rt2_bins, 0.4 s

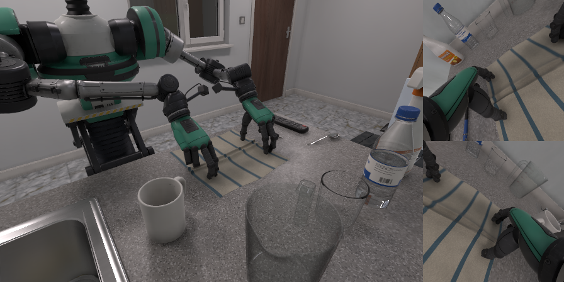R 510 127 925, 3 6 -100, 100 2 3, 76, tips 15 0 124, 24 91 126, 6 91 125, -10 40 66, -21 39 60. L 508 327 924, 4 -5 -100, -100 -4 -4, 90, tips 15 7 123, 24 -98 126, 6 -98 125, -10 -41 66, -21 -39 59. Camera 944 -139 1282, -72 50 -49, 58 82 -2

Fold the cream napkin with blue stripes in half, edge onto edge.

0 128 128 128 128 128 128 1 128 117 128 128 135 128 128 136 128 128 128 128 128 128 128 128 128 127 128 129 128 1 128 136 127 128 123 127 128 122 128 128 128 128 128 128 128
